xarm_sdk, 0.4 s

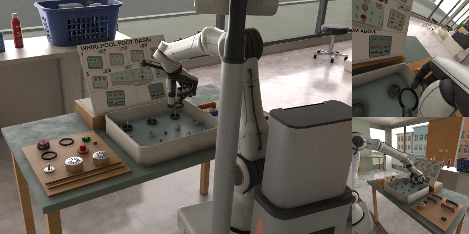R 646 1 92, 0 -1 -100, 67 -74 1, 29, tips 23 32 158, 24 101 158, 9 63 92, -14 60 82, -31 59 74. Base. Camera -795 582 754, 84 -34 -42, -36 -93 2
arm.set_servo_cartesian([646.4, 1.4, 92.1, 179.6, 0.0, 42.3])
arm.set_gripper_position(181)
arm.move_thumb(22.6, 31.7, 157.5)
arm.move_index(23.5, 100.6, 157.6)
arm.move_middle(8.8, 63.3, 91.5)
arm.move_ring(-14.5, 59.8, 81.7)
arm.move_little(-30.7, 58.5, 74.2)
base.move(0.0, 0.0, 0.0)

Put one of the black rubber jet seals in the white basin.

arm.set_servo_cartesian([668.1, 91.0, 65.7, 180.1, 0.0, 28.0])
arm.set_gripper_position(87)
arm.move_thumb(22.7, 34.7, 156.6)
arm.move_index(23.9, 98.0, 157.3)
arm.move_middle(8.8, 63.2, 91.8)
arm.move_ring(-14.7, 60.2, 81.2)
arm.move_little(-30.1, 58.2, 74.7)
